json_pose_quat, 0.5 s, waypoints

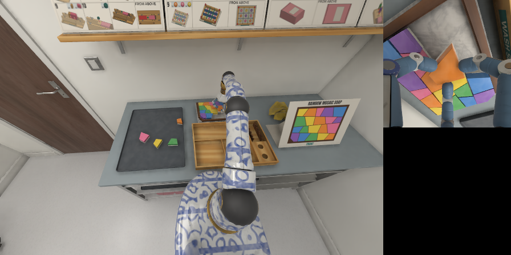R 695 -115 71, -1 0 -100, -55 84 0, 35, tips 0 -24 133, 21 14 133, -23 14 133. Base. Camera 15 146 744, 61 -4 -79, -6 -100 0
{"arm": {"position": [0.695, -0.115, 0.071], "rotation": [0.004, 0.286, -0.958, 0.000], "gripper": 0.035, "thumb": [0.000, -0.024, 0.133], "index": [0.021, 0.014, 0.133], "middle": [-0.023, 0.014, 0.133]}, "base": [0.000, 0.000, 0.000]}

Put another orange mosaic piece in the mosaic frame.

{"arm": {"position": [0.693, -0.121, 0.062], "rotation": [0.005, 0.288, -0.958, 0.000], "gripper": 0.021, "thumb": [0.000, -0.013, 0.127], "index": [0.013, 0.008, 0.128], "middle": [-0.012, 0.005, 0.125]}}
